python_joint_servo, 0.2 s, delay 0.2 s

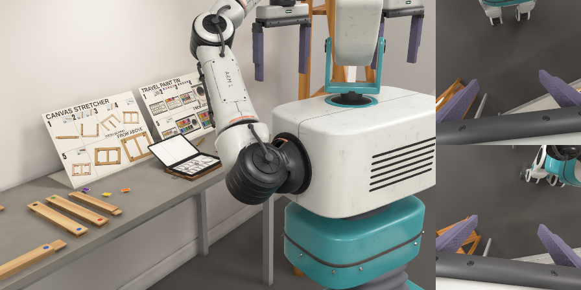R joints 11 130 30 99 -38 115 -151, 264 -353 497, 0 0 -100, 0 100 0, 128. L joints 132 -5 -80 56 -56 115 -106, 368 -58 491, 0 0 -100, 0 100 0, 128. Torso joints 401. Base. Camera -570 666 745, 81 -46 -35, -50 -86 -4
right.servo_j([0.190, 2.272, 0.524, 1.733, -0.661, 2.012, -2.629])
right.gripper.move(0.128)
left.servo_j([2.297, -0.093, -1.391, 0.986, -0.971, 2.012, -1.856])
left.gripper.move(0.128)
torso.move(0.401)
base.move(0.000, 0.000, 0.000)

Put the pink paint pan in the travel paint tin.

right.servo_j([0.176, 2.277, 0.524, 1.727, -0.664, 2.007, -2.635])
left.servo_j([2.293, -0.095, -1.393, 0.978, -0.975, 2.013, -1.863])
base.move(0.016, 0.000, -0.038)
